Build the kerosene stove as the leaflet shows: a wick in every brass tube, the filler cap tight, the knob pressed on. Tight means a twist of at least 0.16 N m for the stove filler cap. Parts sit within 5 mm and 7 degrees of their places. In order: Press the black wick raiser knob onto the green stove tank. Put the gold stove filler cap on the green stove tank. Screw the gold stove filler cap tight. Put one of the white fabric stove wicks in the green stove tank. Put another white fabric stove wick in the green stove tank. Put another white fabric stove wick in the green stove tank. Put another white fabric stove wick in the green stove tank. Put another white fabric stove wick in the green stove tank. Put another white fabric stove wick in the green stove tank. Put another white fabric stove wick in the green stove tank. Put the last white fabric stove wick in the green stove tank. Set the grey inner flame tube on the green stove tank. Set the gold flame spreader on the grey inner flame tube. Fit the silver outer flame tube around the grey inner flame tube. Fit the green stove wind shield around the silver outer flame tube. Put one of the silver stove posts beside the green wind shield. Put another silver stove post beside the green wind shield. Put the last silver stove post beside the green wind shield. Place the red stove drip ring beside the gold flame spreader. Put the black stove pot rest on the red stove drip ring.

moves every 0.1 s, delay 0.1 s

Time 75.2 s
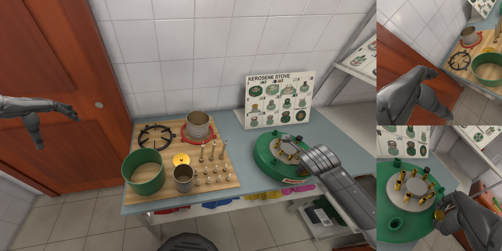C545 R613637324506600503589493546024t516530623i525567625m507572625r490543556l478541551e617607239 L403581326500600500466500406096t515512623i521394624m504394625r487393622l472396602e368583251 E505545

hold
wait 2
R501499498499495500500t500514496i498491498m500492498
R502499497499488500500t500501500i500499500m500499500
R503499496499470500500t500499500i500501500m500501500
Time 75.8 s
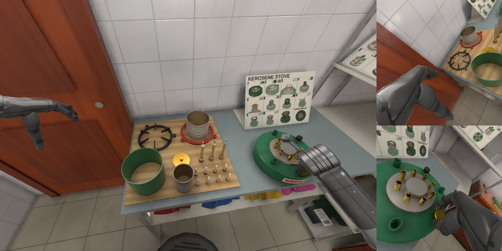C545 R613637325506600504589493545024t516530623i525567625m506572625r490543556l478541551e617607239 L403581326500600500466500406096t515512623i521394624m504394625r487393622l472396602e368583252 E505545

R503500496499453499500t499499500i500501500m500502500
R503500496499441499500t498499500i500502500m500502500
R502500498500439500500t499499500i500502500m500503500
R501499499500446501500t499494499i499504499m500504500r500499502l500499502
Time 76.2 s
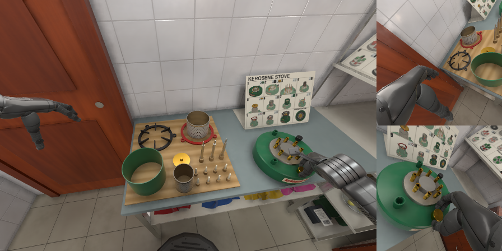C545 R614637324505600504555494583031t516526624i525571626m506574625r490543556l478541551e627593227 L403581327500600501466501406096t515512623i521394624m504394625r487393622l472396602e368583252 E505545

R499499500501455502500t499494500m500502500r500498506l501498505
R499498501501461501500i498502499m500499500r500499503l500499504
R499498502501465501500i499500500m500497500r500497504
R500498502501470501500r500498504l500500502
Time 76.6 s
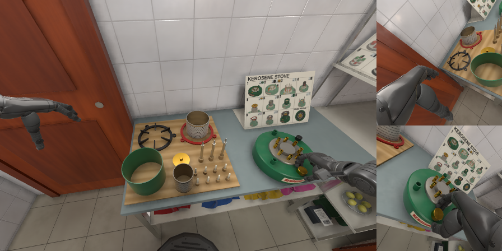C545 R614637323501600506497494600040t515521624i524575625m506576625r490542561l478540555e635568224 L403581327500600501466501406096t515512623i521394624m504394625r487393622l472396602e368583252 E505545

R501499502500474501500
R501499501500475500500i500499500
R502499501500475500500r500501502l500500502
R502499500500473500500
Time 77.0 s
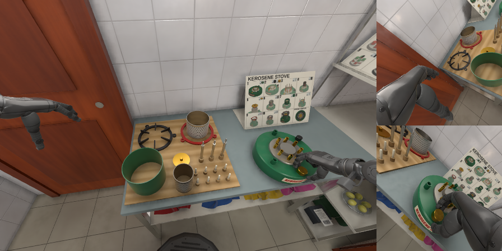C545 R614637324498600506461494592039t515520624i524574625m506574625r490539564l478540557e637557231 L403581327500600501466501406096t515512623i521394624m504394625r487393622l472396602e368583252 E505545

R501499501500469500500
R500499501501465501500l501500501
R500499501501462501500
R500500500500454501500e490490551
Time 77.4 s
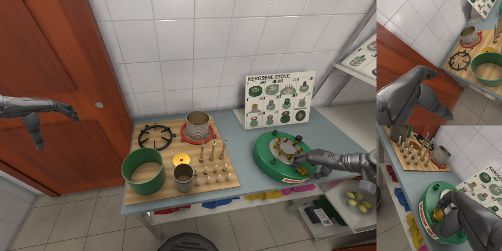C545 R615636323496600504429494570039t515520624i524574625m506574625r490540566l478540559e636549241 L403581327500600501466501406096t515512623i521394624m504394625r487393622l472396602e368583252 E505545

R500499500500453500500t500503500i500497500l500499501e484483560
R499498502500471500500t500504500i500491500
R500498501501499500500i500496500m500500501e497492509
R501500498500529500500t500503500m500501500e509500469
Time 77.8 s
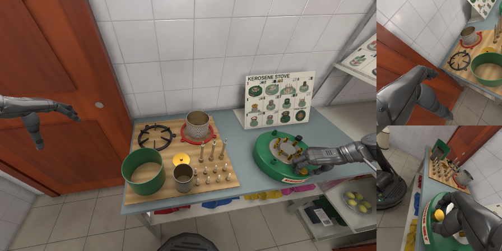C545 R615637323494600502404493527037t515521624i524572625m506575625r490540566l479539560e632545259 L403581326500600501466500406096t515512623i521394624m504394625r487393622l472396602e367583252 E505545

R502500497500546500500t500503500i500502500
R501499498500549500500e512510444
R500499500501543500500t500503500
R498500502501539500500t500501500e503500472
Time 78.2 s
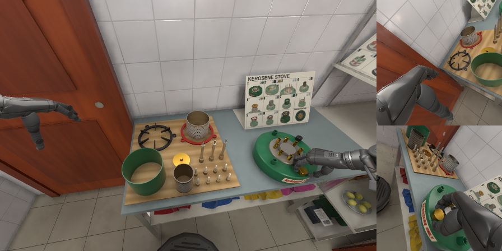C545 R615637323496600504425494566034t515526624i524573626m507576625r490540566l478539560e636546245 L403581327500600501466501406096t515512623i521394624m504394625r487393622l472396602e368583252 E505545

R498500503500540500500t501508498i499493499m500494499r500500499l501500499
R499499502500541500500t502522493i498485497m499487497r500500497l501500497
R499498501500543500500t504536484i497479494m499482494
R499498501500545500500t505538482i497478493m499482493r500500497l501500497
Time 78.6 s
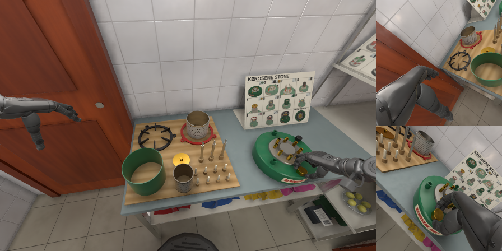C545 R614637324498600506467494594027t515529623i524571625m506572625r490540565l479539559e634537244 L403581327500600501466501406096t515512623i521394624m504394625r487393622l472396602e368584252 E505545

R500498502500547500500i497477493m500481493
R502498501501534499500t502519494i498489498m500491498e456474560
R502498501501514498500t501500500i499501500m500501500r500500501l500500501
R503498500500490499500t500499500i499502500m500502500
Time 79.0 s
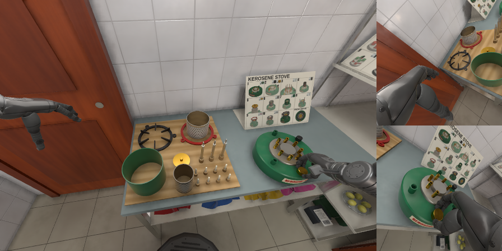C545 R614637323501600506518494598025t515530624i525569625m506571625r490540562l479539556e618518271 L403581326500600500466500406096t515512623i521394624m504394625r487393622l472396602e368584252 E505545

R503499500500472500500t500499500i500502500m500502500
R503499500500462501500t500499500i500503500m500503500
R502500500500461500500t500499499m500502500
R503500500500464499500m500500499e543572417
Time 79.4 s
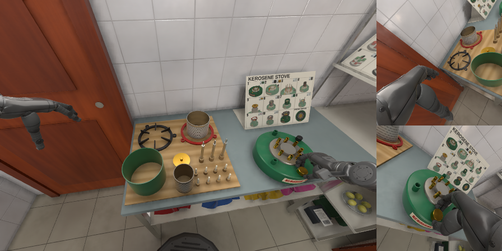C545 R615636323500600507497493600032t516527624i525573626m506574625r490540563l479539557e625521261 L403581326500600500466500406096t515512623i521394624m504394625r487393622l472396602e368583252 E505545

R502501500500466499500m500498500e529577434
R501500500500467500500t500497500r500500501l500500501e515563463
R501499500500467500500t499495501i499500500r500500502l500500502e505533494
R501499500500466500500
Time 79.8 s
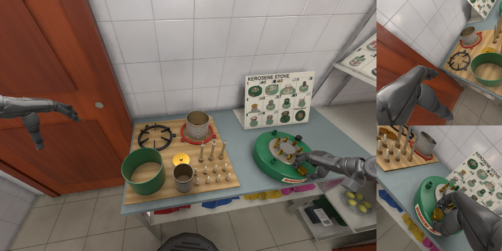C545 R615637324498600506453494588033t516525623i525574626m506574625r490540563l479539557e636546238 L402581327500600501466501406096t515512623i521394624m504394625r487393622l472396602e367584252 E505545

R500499501500465501500
R500499501501459501500t500499500
R500499501500450501500m501499500e487489557
R499499501501455500500t500504500i500494499m501500500r500500501l500500501e484486558
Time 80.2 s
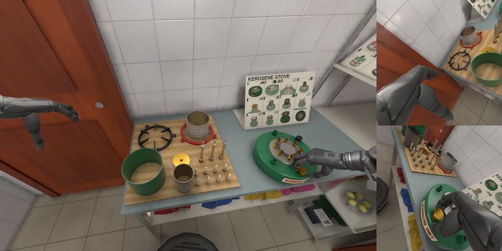C545 R615637323495600504419494558038t515521624i524575626m506574625r490540565l479539559e636548246 L403581326500600501466500406096t515512623i521394624m504394625r487393622l472396602e368584252 E505545

R499498502500473500500
Ri500494500
Rt500503500i500501500
Rt500503500
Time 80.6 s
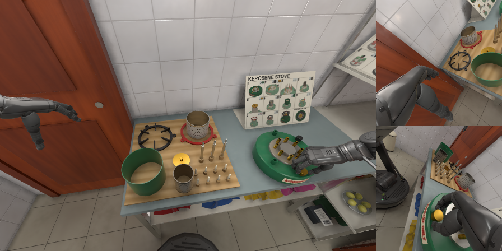C545 R615636323493600502402493521032t515525624i524570625m507574625r490540566l479539560e632545260 L403581326500600500466500406096t515512623i521394624m504394625r487393622l472396602e368584251 E505545

Rt500503500
R500500500t500503500
Rt501514496i499492498m499492498r500500499l500500499
Rt503528489i498484496m499485495r500500497l501500497
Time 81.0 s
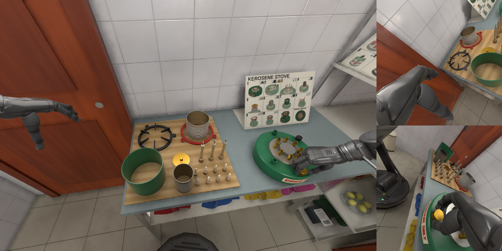C545 R615636324494600502402493521030t515528624i524572625m507574625r490540566l479539560e631545261 L403581326500600501466500406096t515512623i521394624m504394625r487393622l472396602e368584252 E505545

Rt503528488i498484496m499485495
Rt503529488i498484496m500485495r500500497l501501497
Rr500500497l501501497
Rt503530488i498484496m500485495r500500497
Rt502523492i498488497m500488497l500500499
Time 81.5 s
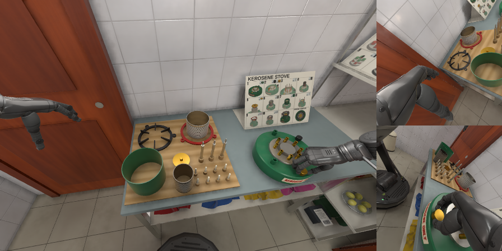C545 R615637323494600502402493521025t515530624i524569625m506572625r490540562l479540556e631545261 L403581326500600501466500406096t515512623i521394624m504394625r487393622l472396602e368584252 E505545

R498498502t501508498i499496499m500496499r500500501l500500501
R497498503t500505500i500498500m500498500r500500505l500499505
R496498503t501519494i499491498m499492497r499501503l500500503
Rt503534486i498485496m499486495r499501499l500501499
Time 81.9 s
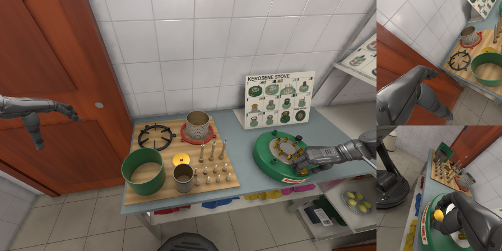C545 R615636324494600502402494521028t516528624i524569625m506572625r491540562l479539556e631545261 L403581327500600501466500406096t515512623i521394624m504394625r487393622l472396602e368584252 E505545

Rt505545477i497480493m499481492r500500497l500500497
Rr500500497l501500498
Ri498480493m500482493r500500497l501501498
Rt504543478l501501498
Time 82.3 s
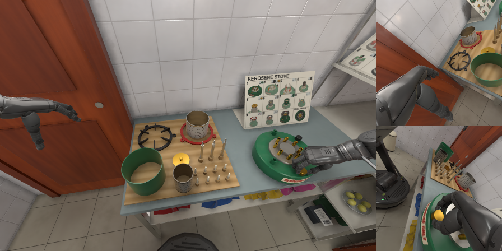C545 R614636324494600502402494521025t516529624i523568625m505570624r490540561l479540555e631544262 L402581327500600501466501406096t515512623i521394624m504394625r487393622l472396602e367584252 E505545

Rt504541480i498481494m500483494r500501497l500500498
Rt503539481i497483494m500484494l500500498
Rt502536484i497485496m500486495r500501498l500500498
Rt502534485i497486496m500487495r500501498l500501498
Rt502533486i497487496m499488496
R497499503500508501500t501528490i498489497m499490497r499501499l500501499
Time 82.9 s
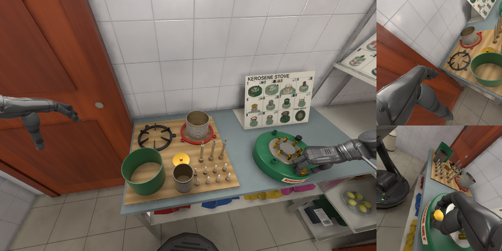C545 R614636324494600502402494521025t516529624i524568625m507570625r490542557l478541551e631544261 L402581327500600501466500406096t515512623i521394624m504394625r487393622l472396602e367584252 E505545

R497500502500523501500t500525491i498490497m500492497r499501499
R497500501501536501500t500523492i499492498m500493498
R497500501501543500500t500522493m500494498
R497500502501534500500t500511497i499496499m500496499e508506463
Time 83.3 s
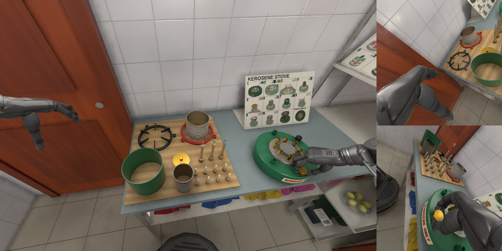C545 R614636324494600503410493544026t516528624i524568625m506570625r490543556l478542551e633545254 L403581327500600501466501406096t515512623i521394624m504394625r487393622l472396602e368584252 E505545

R497500503500515501500t501500500i500499500m500499500
R498500504500492501500t501499500i500501500m500501500
R499500506500473501500t501500500i500502500m500502500
R499501506501470501500t501519495i499493498m500494498r501498509l501498508
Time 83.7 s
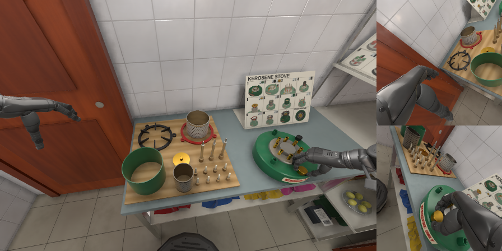C545 R614636325494600504421493560030t517524625i524568625m506571625r490543556l478542551e635546247 L403580327500600501466501406096t515512623i521394624m504394625r487393622l472396602e367583253 E505545

R498500505501480501500t501536487i498485496m499485495r500498507l501498506
Rt503548477i497479493m499480492r500500502l500500502
Rm499484494r500500497l500500498
Rr500500497l501501498
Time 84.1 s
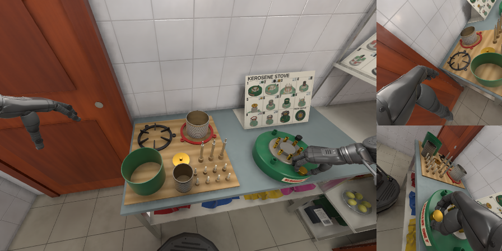C545 R614636325493600504409492541025t519526625i524566625m506566623r490541561l478540555e633546255 L402580327500600501466501406096t515512623i521394624m504394625r487393622l472396602e367583252 E505545

Rt502545478r500501497l501501498
Rt502543480i498481493m500486494r500501497l500501498
Rt501540482i498482494m500487495l500500498
Rt500537485i498484495m501489496r500501498l500501498
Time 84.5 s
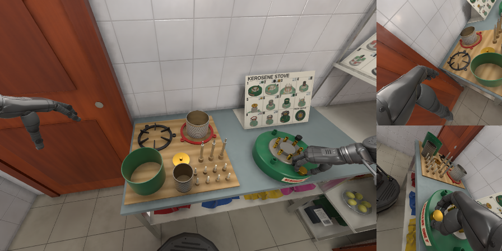C545 R614636325493600504409492541025t519526625i524566625m505566624r490542557l478541552e633546255 L402580327500600501466501406096t515512623i521394624m504394625r487393622l472396602e367583252 E505545

R497499503t500534487i497486496m501490497
Rt499532488i498487496m500491497
Rt499530489i498488496m500492497
R498499503500503500500t499529490m500493497
R498499502500506500500
R498499502500513500500t499531489m499492497
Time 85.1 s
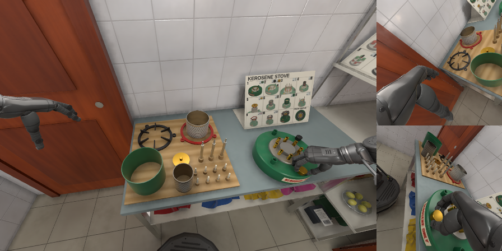C545 R614636325493600504409492541026t518525625i524566625m506567624r490543556l478542551e633546255 L402580327500600501466501406096t515512623i521394624m504394625r487393622l472396602e367583252 E505545

R498499502500517500500t500534487i498486496m499490496
R498499502500521500500t501536486m499489496
R498499502500521500500t502536485i498485495
R498499502500522500500m500488496
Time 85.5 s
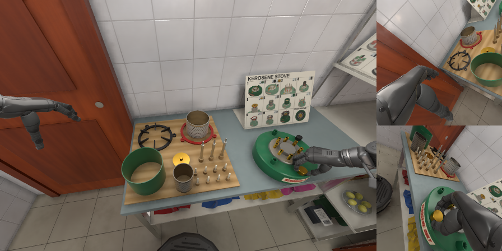C545 R614636325494600504417493556026t516526625i524566625m506567624r490543556l478542551e635546249 L403580327500600501466501406096t515512623i521394624m504394625r487393622l472396602e367583252 E505545

R498499502500522500500t504536486
R498499502501522500500
R497499503501521500500e501496488
R497499503501521501500t505534487i497486496
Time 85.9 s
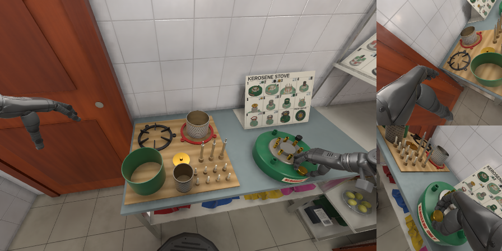C545 R614636325496600506438493578025t515526625i524566625m506567624r490543556l478542551e636546242 L403580327500600501466501406096t515512623i521394624m504394625r487393622l472396602e367583252 E505545

R497499503500522501500
R498499503500522500500t505534487i498487496m500489496
R498499502500522500500
R498499502500522500500t505533488i498488496m500490496
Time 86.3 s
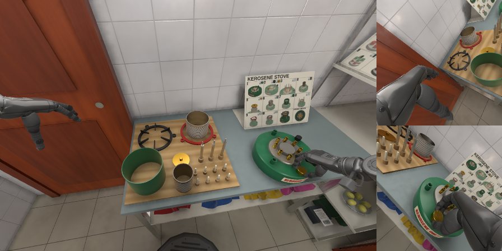C545 R613637325497600507462492592026t516526625i524565625m506567624r490543556l478542551e635540243 L402581327500600501466501406096t515512623i521394624m504394625r487393622l472396602e367584253 E505545

R497499502500522500500t505532488
R497499502500521500500t505531489e477466543
R498499502500521500500
R498499502500521500500t506532488
